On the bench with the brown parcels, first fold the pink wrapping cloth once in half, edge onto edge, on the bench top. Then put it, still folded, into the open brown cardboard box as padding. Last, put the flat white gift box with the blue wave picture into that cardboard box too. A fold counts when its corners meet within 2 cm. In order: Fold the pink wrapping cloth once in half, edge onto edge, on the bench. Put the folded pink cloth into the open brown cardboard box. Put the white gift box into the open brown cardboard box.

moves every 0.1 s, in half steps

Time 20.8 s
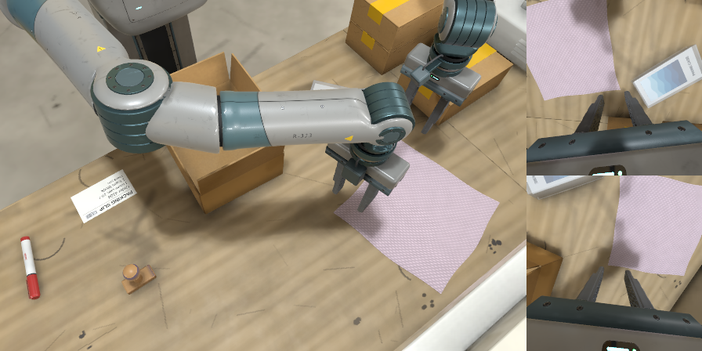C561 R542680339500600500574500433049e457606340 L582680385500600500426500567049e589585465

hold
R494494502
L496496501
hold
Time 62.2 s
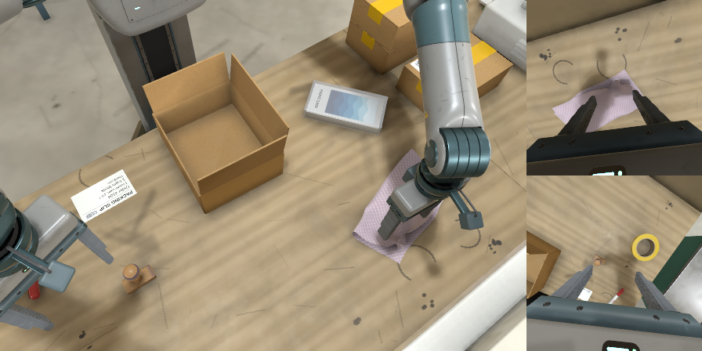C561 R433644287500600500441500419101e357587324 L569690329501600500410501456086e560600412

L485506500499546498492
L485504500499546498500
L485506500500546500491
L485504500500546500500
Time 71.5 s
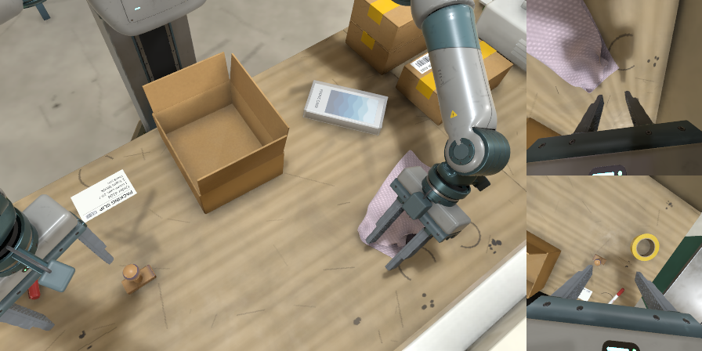C561 R433644288500600500441500419101e357587324 L557689314464589471544489411051e564606415

L541494534517528466500
L544496535518528468493
L544498535518528468500
L546498534518526468493
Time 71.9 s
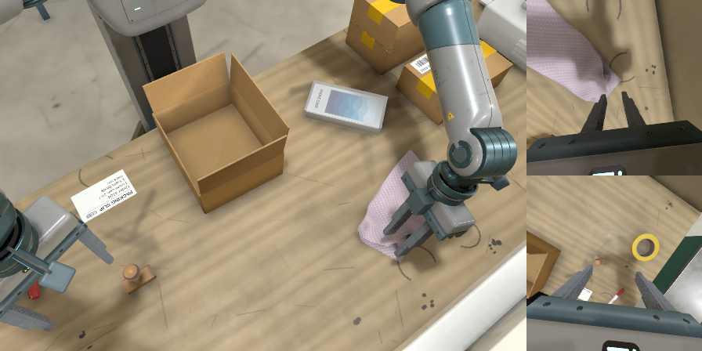C561 R433644287500600500441500419101e357587324 L564688320479597485527491404036e559602411

L541500534518526468500e471508473
L541498532516524470497e477510480
L533498526513520475500e481510485
L525500522509518483500
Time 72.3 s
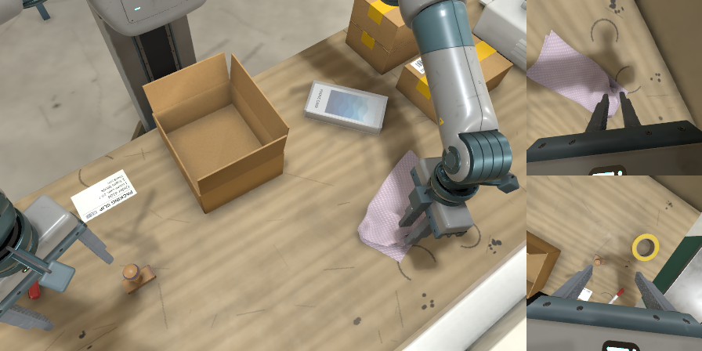C561 R433644287500600500442500419101e357587324 L571689324495600497511497401026e556602408

L514500512505532490500
L507500508503552495500
L502498506499582498500
L499498504499606498500
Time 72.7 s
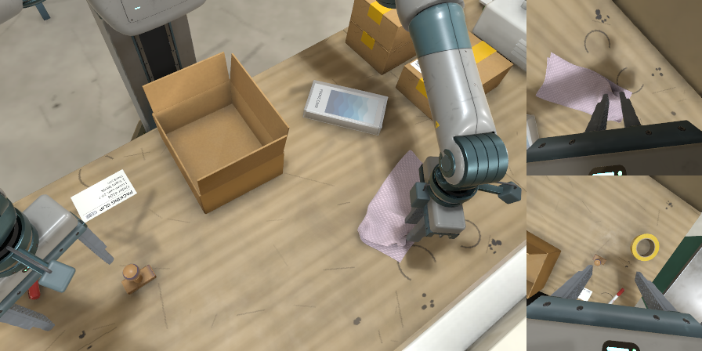C561 R433644287500600500441500419101e357587324 L573689325500600500483500401026e555602408

L499498504499624498500
L499498504500630500500
L501498504500632500500
L501498504500634500500
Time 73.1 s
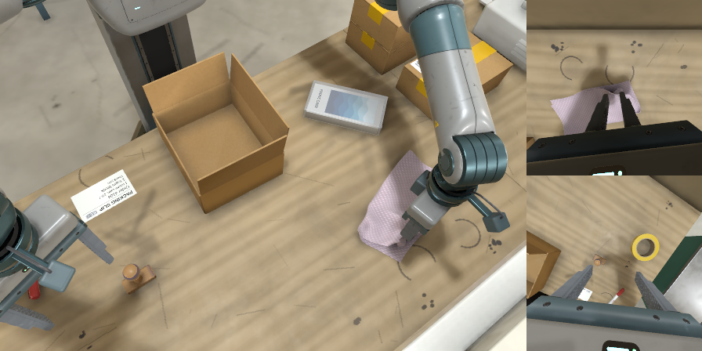C561 R433644287500600500441500419101e357587324 L573689326500600500420500440026e556604408

L499498504498634501500
L499498504498634501500
L499498504500634500500
L499498504499634498500
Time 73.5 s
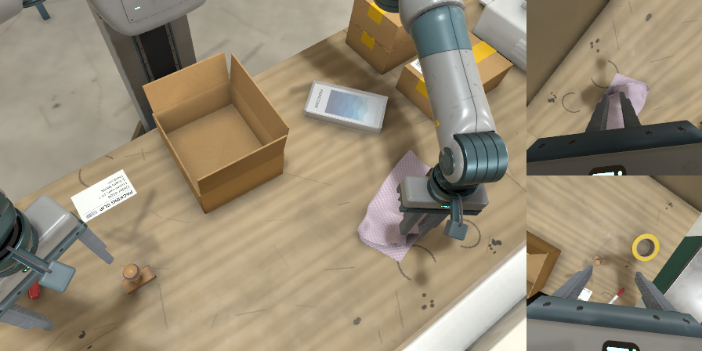C561 R433644287500600500441500419101e357587324 L573689326500600499401500516026e558606409

L499498504499632498500
L499498502500626500500
L499498504500608500500
L501498504500586500500
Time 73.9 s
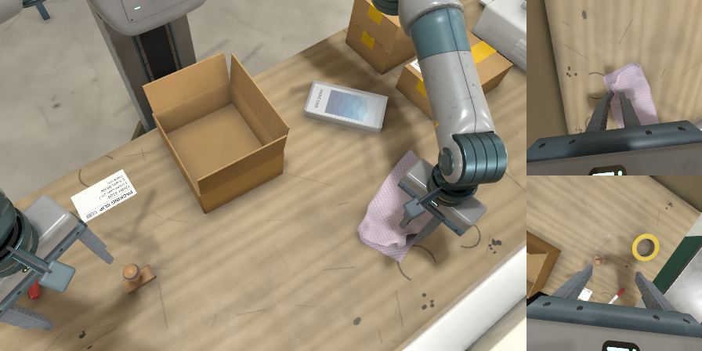C561 R433644287500600500441500419101e357587324 L573689325500600500439500579026e558607409

L499498504500552500500
L499498504
L499498504500506500500
Le489500493
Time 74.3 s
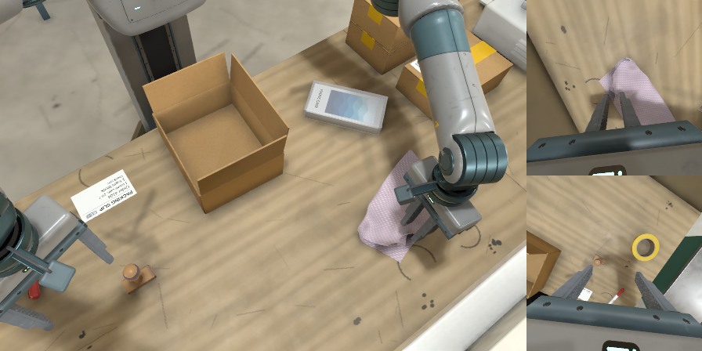C561 R433644287500600500441500419101e357587324 L573689326500600500459500591026e558608409

hold
hold
hold
L499510502
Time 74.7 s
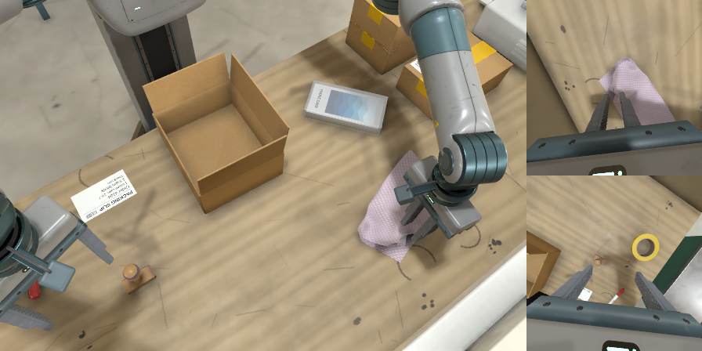C561 R433644287500600500441500419101e357587324 L573689326500600500459500591026e558607409

L497522503500500500496
L497534503
L497534503
L497534503
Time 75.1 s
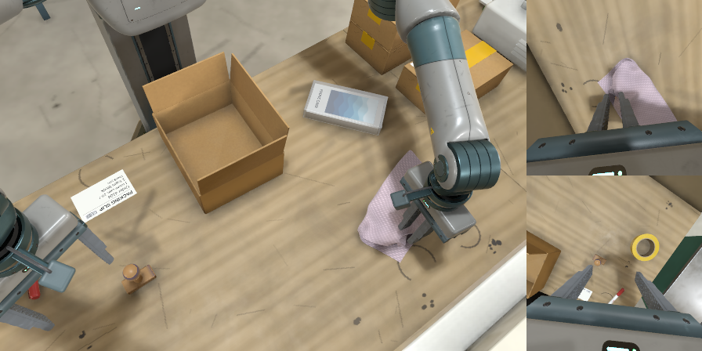C561 R433644287500600500441500419101e357587324 L573694325500600500459500591022e557610408

L497530505
L497520505
hold
hold
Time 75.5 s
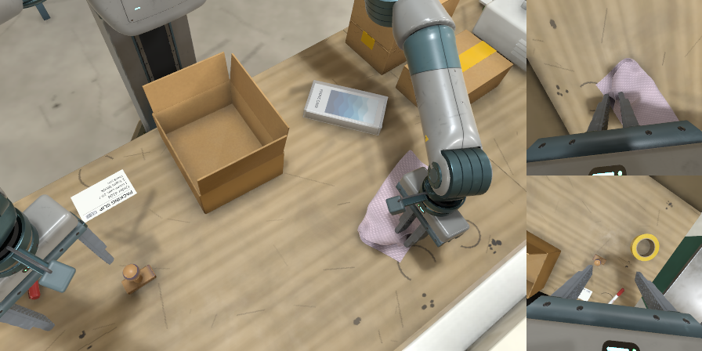C561 R433644287500600500442500419101e357587324 L572698326500600500459500591022e557612408

L499498504500500500490
L499498504500500500490
L499498504500500500490
L499498504500500500497
